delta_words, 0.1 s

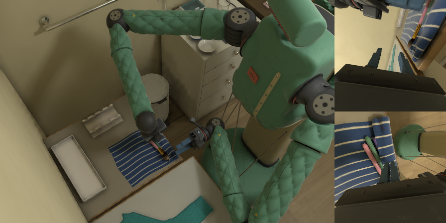R -30 1373 710, 24 96 17, 80 -30 52, 4. L 57 1343 630, -83 3 -55, 3 100 1, 47. Base. Camera 2224, 0 85 53, 100 0 0

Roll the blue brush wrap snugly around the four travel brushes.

R right 6 down 5 away 3 tipnear 5 tipleft 7 close 3 L right 0 B500500500
